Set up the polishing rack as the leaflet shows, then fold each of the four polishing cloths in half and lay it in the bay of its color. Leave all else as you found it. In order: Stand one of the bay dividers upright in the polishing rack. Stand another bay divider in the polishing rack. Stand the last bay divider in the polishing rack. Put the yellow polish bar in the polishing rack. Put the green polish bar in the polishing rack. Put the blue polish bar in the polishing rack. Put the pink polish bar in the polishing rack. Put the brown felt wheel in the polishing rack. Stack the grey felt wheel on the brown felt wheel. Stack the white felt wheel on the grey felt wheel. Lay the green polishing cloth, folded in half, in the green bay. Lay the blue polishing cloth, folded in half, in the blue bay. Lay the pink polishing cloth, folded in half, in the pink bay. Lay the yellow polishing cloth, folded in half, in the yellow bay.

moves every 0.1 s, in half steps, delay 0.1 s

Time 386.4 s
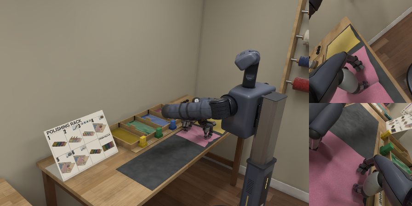C522 R574746727499600500433499426042t515519624i523575625m506576625r490540566l479539559e665691730 L606746697501600501432501426041t515481625i524425625m507425625r490460566l479461560e527671636

R509500508 L499498499
hold
R501500501
hold
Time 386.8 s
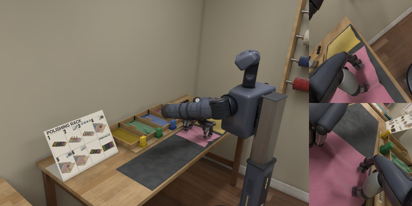C522 R576746728499600500433499426046t515516624i523577625m506577625r490540566l479539559e666691731 L606746697501600501432501426046t515484624i524423625m507423625r490460566l479461560e527671636

hold
R501504501 L501506501
R503508503 L503510503
R503510503 L503510503
R500506503 L501508501
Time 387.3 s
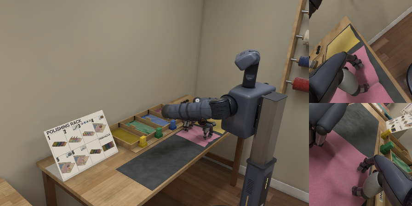C522 R576747728499600500433499426046t515516624i523577625m506577625r490540566l479539559e666692731 L606747697501600501432501426046t515484624i524423625m507423625r490460566l479461560e527671636

R500504500
L500502500
hold
hold
hold
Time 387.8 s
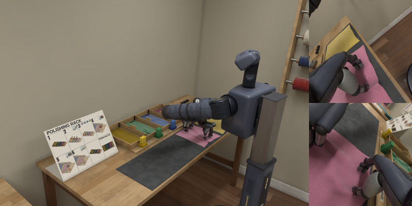C522 R576748728499600500433499426046t515516624i523577625m506577625r490540566l479539559e666692730 L606748697501600501432501426046t515484624i524423625m507423625r490460566l479461560e528672636

R500502500 L500502500
R500506500 L500506500
R499508499 L500508500
R499508499 L500508500
R500508500 L500508500
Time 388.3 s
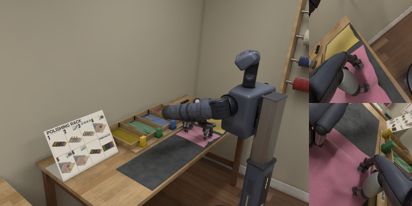C522 R576749728499600500433499426047t515516624i523577625m506577625r490540566l479539559e666692730 L606749698501600501432501426047t515484624i524423625m507423625r490460566l479461560e528673636

R500510500 Lt500499500
Rt500501500
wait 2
Rt500505500i500495500m500495500 Lt500495500i500505500m500505500
hold
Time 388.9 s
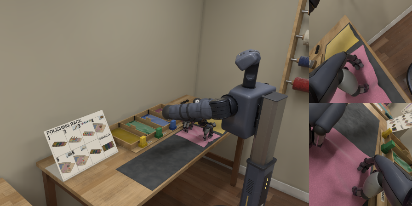C522 R576749728499600500433499426046t515515624i523577625m506577625r490540566l479539559e665692730 L607749697500600501432501426046t515484624i524423625m507423625r490460566l479461560e528673636

R501508501
Rt500501500i500495500m500495500 Li500505500m500505500
Ri500495500m500495500 Lt501495500i500505500m500505500
R500510500i500494500 Lt501499500i500505500m500505500
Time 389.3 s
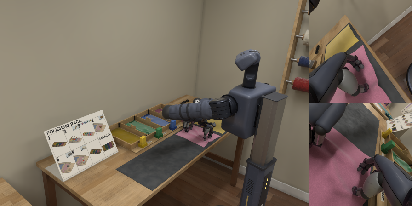C522 R576749728499600500433499426042t515515624i524575626m506570625r490540566l479539559e666692730 L607749697501600501432501426040t515484625i524428626m507430625r490460566l479461560e528673636

Ri500494500m500495500 Li500506500m500505500
Ri500493499m500495500 Li500506500m500505500
R503510503i500498499 Li500506500m500505500
Rm500495500 Lm500505500
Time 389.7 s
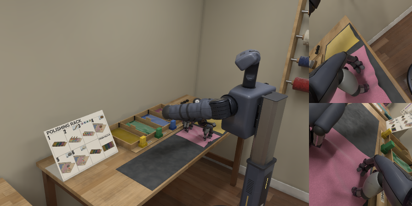C522 R576749728498600500432499426039t515514624i524572626m506565625r490540566l479539559e665692730 L607749698501600501432501426037t515485625i524431626m507435625r490460566l479461560e528673636

Rm500495500 Lt500498500i499502499m500505500
Rm500495500 Lm500505500
Ri500501500m500495500 Lm500505500
Rm500495500 Lm500505500
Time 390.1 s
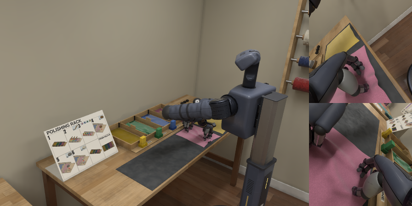C522 R576749728499600500433499426035t515515624i524571625m506560625r490540566l479539559e666692730 L607749697501600501432501426031t515484624i523433625m507442625r490460566l479461560e528673636

Rm500495500 Lm500505500
Rt500508500i500498500m500498499 Lm500505500
Rt501518497i499493499m500493496r500500498l500500498 Lm500503500
Rt502528494i499488498m499489494r500500497 L499510499t501487498i500504499m499505497r500500499l500500499
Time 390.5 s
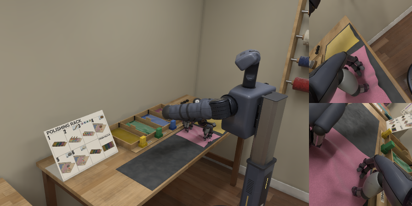C522 R576749728498600500433499426033t515516625i524571625m506557625r490540566l479539559e665692730 L607749698501600501432501426031t515485625i523433625m507445626r490460566l479461560e528673636

Rt502529493i499488497m499489495l501500497 Lt502476496i499509498m499509495r500500497l500500497
Ri499490498m500492497r500500497 L497508497t503468492i499512496m499512493l501500497
Rt501511497i499491498m500493499r500500497l501501498 Li499510497m499509496r500500497
Rt500509498i499493499m500493499l500500498 Lt502482494i499508498m499507498r500500497l501499498
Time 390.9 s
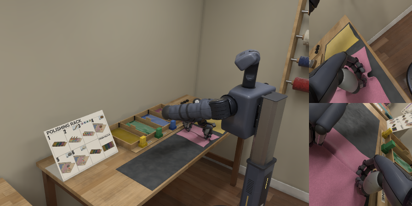C522 R576749728499600500433499426000t518541620i522558623m506548621r490540562l479540556e666692730 L606749697501600501432501426001t517464621i523444622m506453621r490460563l479461557e528673636

Rt500510497i499494499m499492498r500500497l500500498 Lt501487496l501500498
Rt500510497i499493499m499491497l500500498 Lt501487496i499505499m500509497r500500497l500500498
Rt500510496i499491498m499494498r500501497l500501498 Lt501485495i499506499m500510496r500500497l500500498
Rt500511496m500495499l500501498 Li499507499l500500498
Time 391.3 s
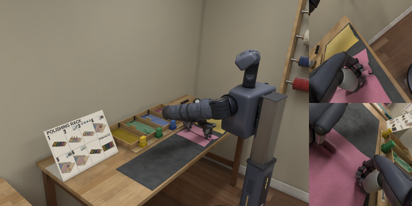C522 R576749728499600500433499426000t517544620i522556623m505540620r490540559l479540554e666692730 L607749698501600501432501426000t516463621i522446622m504454623r490460560l479460555e528673636

Ri499491497l500501498 Lt501484494m500511495r500499497l500499498
Rt500512495i499490497r499501498 Lt501482494i499508498l500499498
Rt500512495l500501499 Lt500481493i499508497
R501502499r499501499 L500500497t500480493i499509497r499499499l500499499
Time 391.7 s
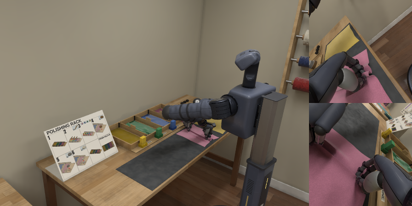C522 R576749728498600500432499426000t517544620i523556624m505536619r490541557l479541552e666692730 L607749698501600501432502427000t517464622i522448624m507454624r491459557l479459552e528673636

R501496499t501512495i499490496r500502499 L500494497t500479492
R501488499t501512495i498489496 L501486499r499498499
R500480500 L503478500i498509496
R499474499 L501474501
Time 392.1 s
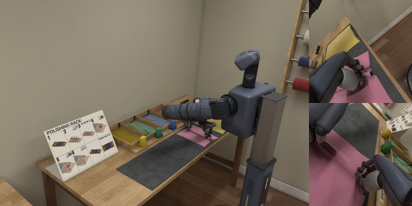C522 R576746728499600500433499426000t516548619i523556625m505536619r490543556l478542551e666692730 L607746698501600501432501427000t518464623i523449624m507454625r490458556l478458551e528671636

R499472499 L501472501
R500472500 L501470501
R500470500 L500468500
R501470499 L500470500
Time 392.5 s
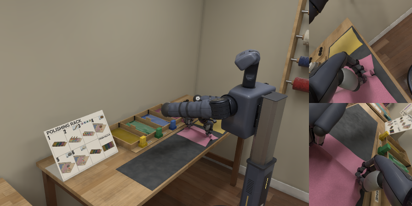C522 R576740728499600500433499426000t516548619i523556625m505536619r490543556l478542551e667690732 L607739698501600501432501426000t518464623i523449624m507454625r490457556l478458551e527667637

R501470499 L500470500
R501470501 L500470500
R501474501 L500474500
R500486500 L500484500
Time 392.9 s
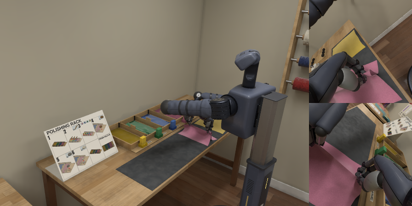C522 R576734728499600500433499426000t516548619i523556625m505536619r490543556l478542551e667688733 L607734698501600501432501426000t518464623i523449624m507454625r490457556l478458551e526664637

hold
hold
hold
R500498500
R500490500 L501492499
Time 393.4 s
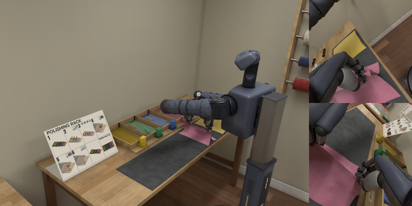C522 R576733728499600500433499426000t516548619i523556625m505536619r490543556l478542551e667687733 L607732698501600501432501426000t518464623i523449624m507454625r490457556l478458551e525663637

R500480500 L499482499
R497470500 L497472500e495474503
R496464499 L497464500
R497462500 L496460499
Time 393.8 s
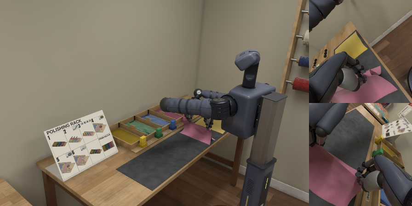C522 R576728728499600500433499426000t516548619i523556625m505536619r490543556l478542551e667686734 L606728698501600501432501426000t518464623i523449624m507454625r490457556l478458551e525660637

R496462502e495478509 L494460497
R493460499 L493462499
R493460499 L492464500
R490460499 L489464501
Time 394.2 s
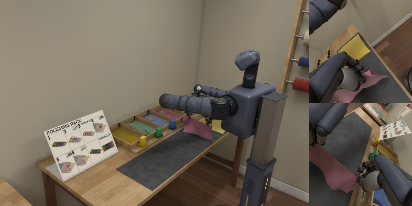C522 R574718728499600500433499426000t516548619i523556625m505536619r490543556l478542551e665681737 L605718698501600501432501426000t518464623i523449624m507454625r490457556l478458551e523652636

R489462498 L486462501
R486464498500502500500 L484462499500502500500
R483464501 L483464498
R480464501 L480464498
